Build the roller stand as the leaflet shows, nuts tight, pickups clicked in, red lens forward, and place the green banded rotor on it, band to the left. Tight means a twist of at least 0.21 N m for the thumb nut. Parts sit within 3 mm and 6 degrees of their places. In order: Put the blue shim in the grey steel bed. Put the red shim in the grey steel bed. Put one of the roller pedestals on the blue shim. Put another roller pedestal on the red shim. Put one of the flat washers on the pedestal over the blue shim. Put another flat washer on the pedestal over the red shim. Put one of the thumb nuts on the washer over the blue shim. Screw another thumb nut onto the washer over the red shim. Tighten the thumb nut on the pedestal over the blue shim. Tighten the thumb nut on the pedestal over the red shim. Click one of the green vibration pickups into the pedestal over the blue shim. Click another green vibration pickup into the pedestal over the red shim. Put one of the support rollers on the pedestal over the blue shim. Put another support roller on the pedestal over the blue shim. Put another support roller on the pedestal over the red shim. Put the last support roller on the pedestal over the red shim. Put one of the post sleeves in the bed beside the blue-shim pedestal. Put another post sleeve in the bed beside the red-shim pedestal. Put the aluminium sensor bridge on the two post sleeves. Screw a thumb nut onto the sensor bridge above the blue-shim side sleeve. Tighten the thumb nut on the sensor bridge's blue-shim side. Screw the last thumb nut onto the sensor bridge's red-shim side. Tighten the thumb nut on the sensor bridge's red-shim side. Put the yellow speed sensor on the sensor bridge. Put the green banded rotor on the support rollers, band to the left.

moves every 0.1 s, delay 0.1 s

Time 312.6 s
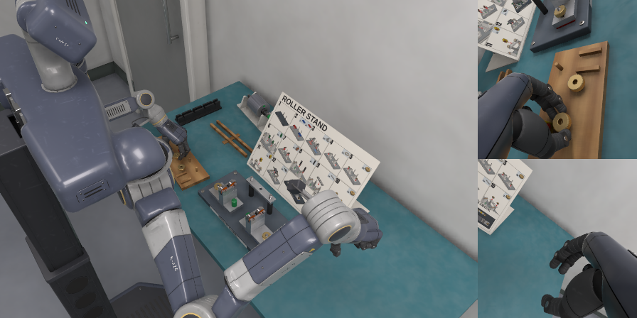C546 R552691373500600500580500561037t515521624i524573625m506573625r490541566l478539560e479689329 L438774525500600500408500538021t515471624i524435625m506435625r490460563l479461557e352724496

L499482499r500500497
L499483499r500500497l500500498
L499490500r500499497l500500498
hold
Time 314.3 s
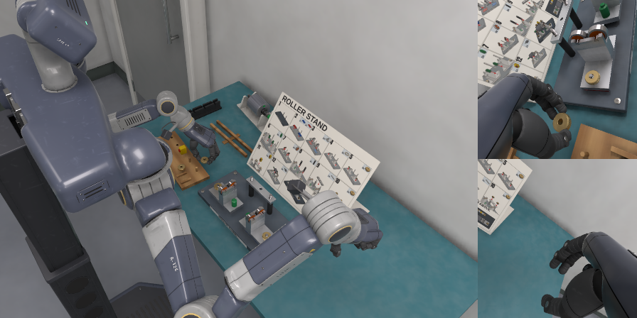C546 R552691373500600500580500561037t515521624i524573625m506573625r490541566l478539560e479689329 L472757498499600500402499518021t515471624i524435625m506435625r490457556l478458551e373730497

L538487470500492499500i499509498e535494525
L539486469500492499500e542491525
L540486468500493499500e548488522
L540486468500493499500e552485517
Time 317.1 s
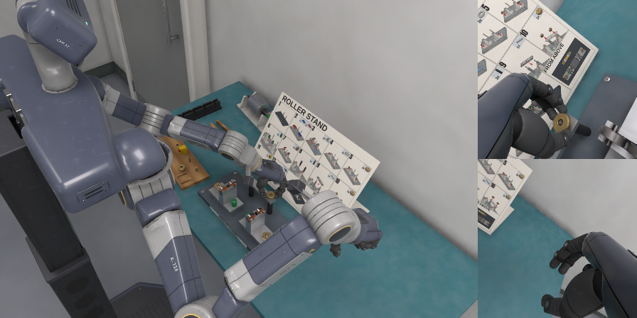C546 R552691373500600500580500561037t515521624i524573625m506573625r490541566l478539560e479689329 L521754460500600501401500488021t515473624i524438625m506438624r490457556l478458551e430713500

L513500508t500498500i500498501m500498501
L510500512t501496499i501494501m500495501
L511501513t500494499i501494500m500494500
L513500511t500493499i500494500m500494500
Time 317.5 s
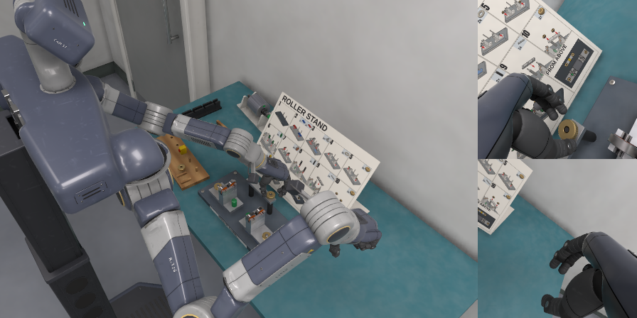C546 R551691373500600500580500561037t515521624i524573625m506573625r490541566l478539560e480689329 L525754463499600500401499488038t515487625i524434625m506434624r490457556l478458551e432711500

L513499504t501494499i500490500m500491501r500501502l500500502
L512498497r500502506l501502505
L509498491t504495499m500495501r500501504l500501503
L505498487t506496499r501503504l501502505
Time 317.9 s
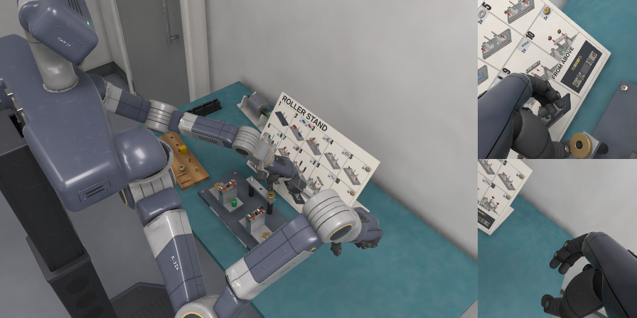C546 R552691373500600500580500561037t515521624i524573625m506573625r490541566l478539560e479689329 L531754464500600500401500488041t510480624i524424625m506425625r490459561l478460555e435709499

L500498485t507497499r500502504
L496499485t509501500m500499500e504497496
L491500486t509506502r500500502l500500502
L487500490t507509502r500499502
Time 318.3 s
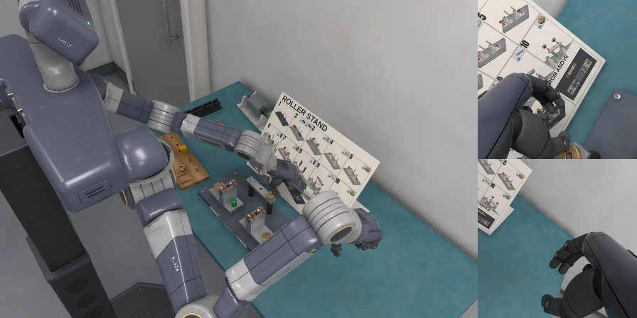C546 R552691373500600500580500561037t515521624i524573625m506573625r490541566l478539560e479689329 L530754458500600500401500488035t519474623i524424625m506424626r490461565l478461559e436708497

L485501497t503511502
L485501503t499511502
L488500507t497508501
L491499511t495506501
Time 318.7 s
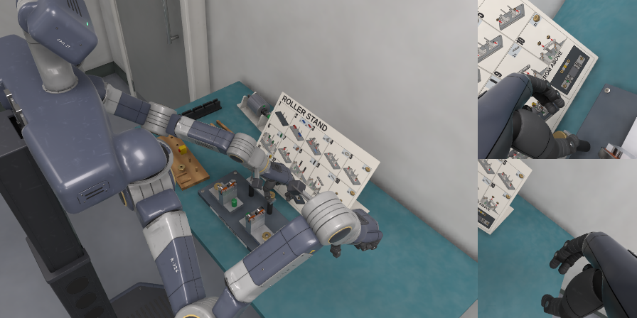C546 R552691373500600500580500561037t515521624i524573625m506573625r490541566l478539560e479689329 L525754458500600500401500487046t522485625i524424625m506424626r490460566l478461559e433711499

L496500512t494502500
L501500512t493499500
L506499510t495497499
L509498508t496494499
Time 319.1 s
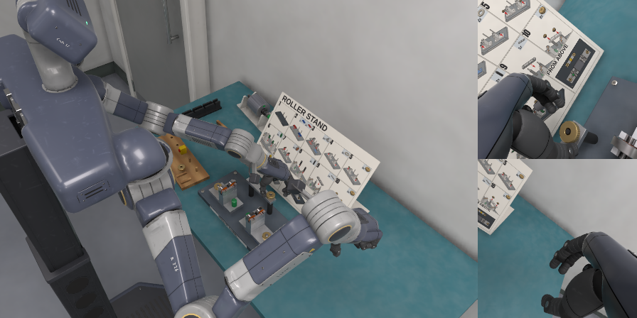C546 R552691373500600500580500561037t515521624i524573625m506573625r490541566l478539560e479689329 L526755464500600500401500487051t514491625i524424625m506424626r490460566l478461560e431711501

L511498502t498492499
L511498498t500490500
L509498493t503490500
L507499488t505490500
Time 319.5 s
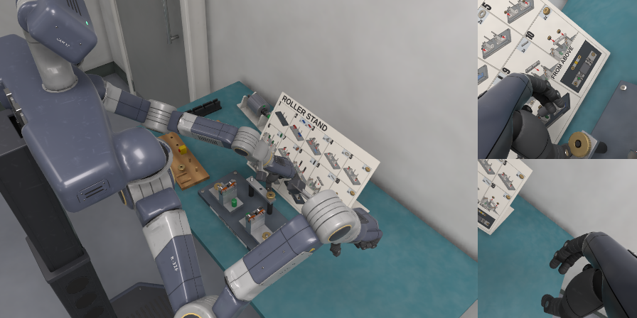C546 R552691373500600500580500561037t515521624i524573625m506573625r490541566l478539560e479689329 L530754464500600500401500487045t509485624i524424625m506424626r490460566l478461560e435709499

L502499485t507493500
L496499484t509496500
L491500486t509502501
L487500489t508507501
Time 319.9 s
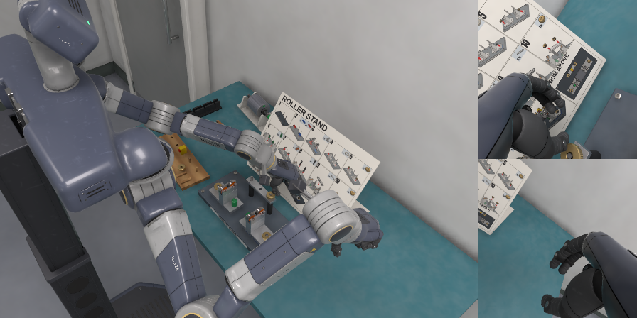C546 R552691373500600500580500561037t515521624i524573625m506573625r490541566l478539560e479689329 L530754459500600500401500488032t516471623i524424625m506424626r490460566l478461560e436709497

L484501495t506510502
L484502501t502513502
L486502507t498514502e493503507
L490501511t494512501e494502508
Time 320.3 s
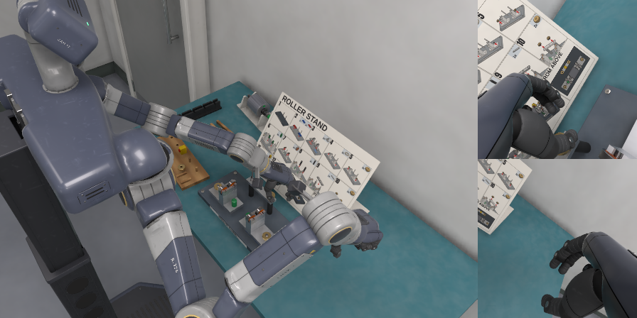C546 R552691372500600500580500561037t515521624i524573625m506573625r490541566l478539560e479689329 L526754458500600500401500487041t524480625i524424625m506424626r490460566l478461560e433711499

L495501513t492509500
L500500514t491504499
L505499512t491499499
L509499507t494496499
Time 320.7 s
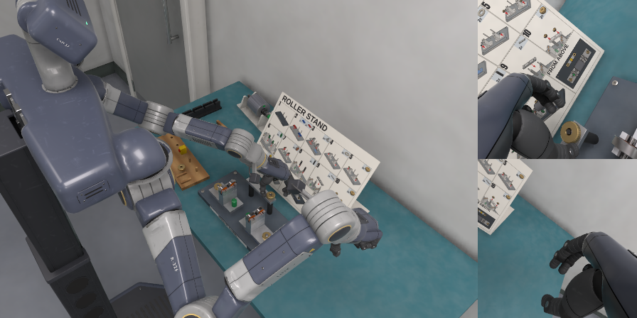C546 R552691373500600500580500561037t515521624i524573625m506573625r490541566l478539560e479689329 L526755464500600500401500487050t513490624i524424625m506424626r490460566l478461560e431711501

L510499501t497495500
L510499497t500493500
L508499493t503493500
L506499489t505492500
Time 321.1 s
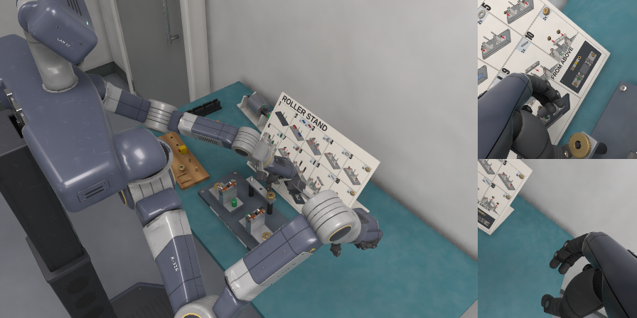C546 R552691373500600500580500561037t515521624i524573625m506573625r490541566l478539560e479689329 L531755464500600500401500487046t507485623i524424625m506424626r490460566l478461560e435709499

L501499486t508493501
L497499484t511495501
L491500485t512500501
L486501488t511505502
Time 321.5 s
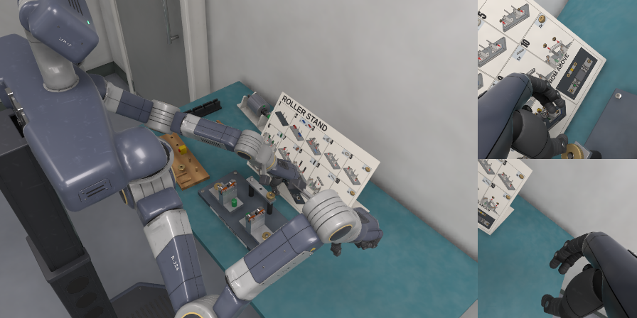C546 R552691373500600500580500561037t515521624i524573625m506573625r490541566l478539560e479689329 L531754459500600500401500488033t513472623i524424625m506424626r490460566l478461560e436708497

L484502495t508509502
L484501502t503511502
L487501508t499510501
L491501512t496507500
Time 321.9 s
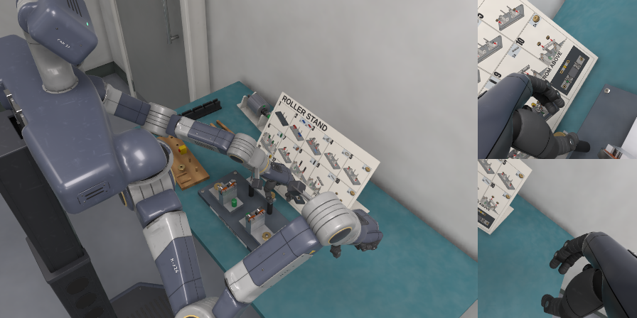C546 R552691373500600500580500561037t515521624i524573625m506573625r490541566l478539560e479689329 L525755459500600500401500488044t523483625i524424625m506424626r490460566l478461560e432711498

L496501513t494505500
L500500513t493502500e500496507
L505500512t491498499e504494505
L509499510t492494499
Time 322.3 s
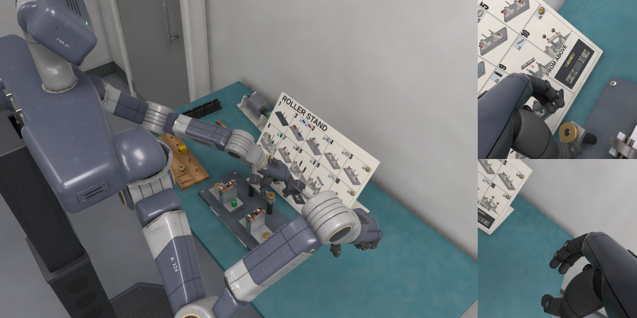C546 R552691373500600500580500561037t515521624i524573625m506573625r490541566l478539560e479689329 L525755463500600500401500487053t518492625i524424625m506424626r490460566l478461560e432711501

L511498504t493491499
L512498498t497489499
L510499493t501489500
L506499488t504490500
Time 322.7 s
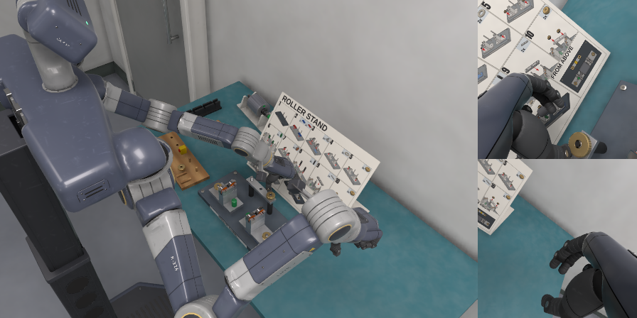C546 R552691373500600500580500561037t515521624i524573625m506573625r490541566l478539560e479689329 L531755463500600500401500487044t507483624i524424625m506424626r490460566l478461560e435708499

L501498486t507492500
L497499485t509495500
L492500486t510501501
L487500489t509506502
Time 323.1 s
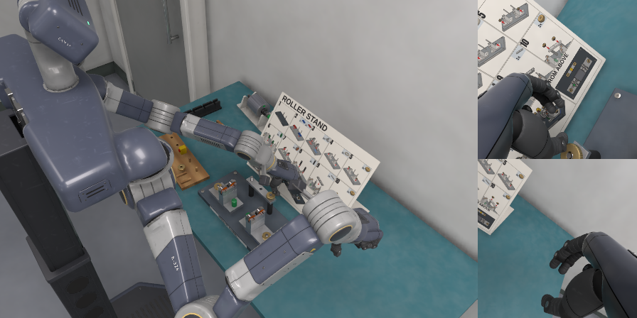C546 R552691373500600500580500561037t515521624i524573625m506573625r490541566l478539560e479689329 L530754458500600500401500488031t515471622i524424625m506424626r490460566l478461560e436708497

L484501495t507510502
L484501501t503513502
L487501507t498514502
L490501511t495512501
